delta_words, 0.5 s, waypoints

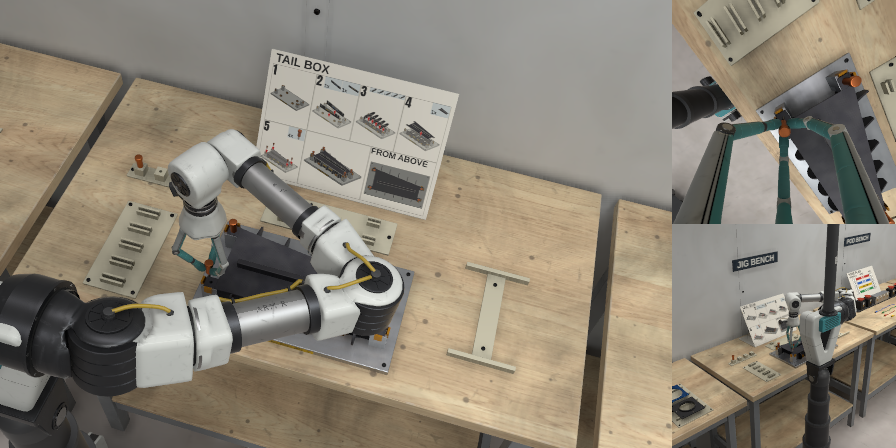R -170 1320 836, 0 100 0, 98 0 22, 10, tips 0 -11 200, 10 6 201, -10 6 200. Base. Camera 1446, 5 81 58, 100 -6 0

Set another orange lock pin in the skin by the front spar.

R right 1 down 12 near 2 tipaway 0 close 10t500506498i493495498m507497498 B500500500
